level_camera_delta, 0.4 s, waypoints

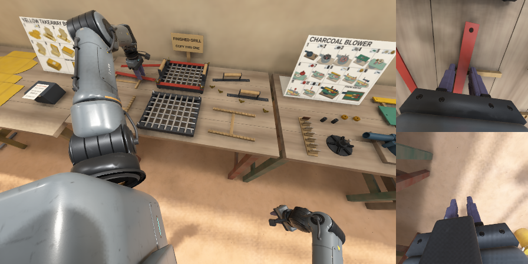R 414 835 -39, 0 100 0, 37 -1 -93, 24. L -370 563 747, 0 100 1, -26 1 -96, 33. Base. Head 68 60. Camera 1410, 0 87 50, 100 0 0

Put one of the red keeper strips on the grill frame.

R500500500 L500504499 B500500500
